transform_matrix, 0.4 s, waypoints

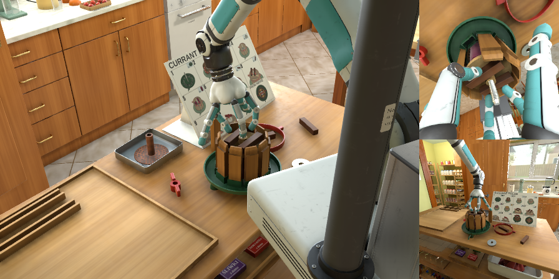R 564 30 174, -29 -16 -95, -83 -45 33, 54, tips 0 -35 147, 106 -35 135, 21 29 147, -20 28 147, -112 -37 129. Base. Camera -372 504 847, 77 -32 -56, -40 -92 -3
matrix: 0.480 -0.829 -0.286 0.564 -0.877 -0.454 -0.156 0.030 -0.001 0.326 -0.945 0.174; gripper: 0.054; thumb: 0.000 -0.035 0.147; index: 0.106 -0.035 0.135; middle: 0.021 0.029 0.147; ring: -0.020 0.028 0.147; little: -0.112 -0.037 0.129
base: 0.000 0.000 0.000

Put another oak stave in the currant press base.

matrix: 0.480 -0.829 -0.287 0.574 -0.877 -0.455 -0.155 0.026 -0.002 0.326 -0.945 0.234; gripper: 0.055; thumb: 0.000 -0.035 0.146; index: 0.110 -0.035 0.131
base: 0.001 0.000 0.000
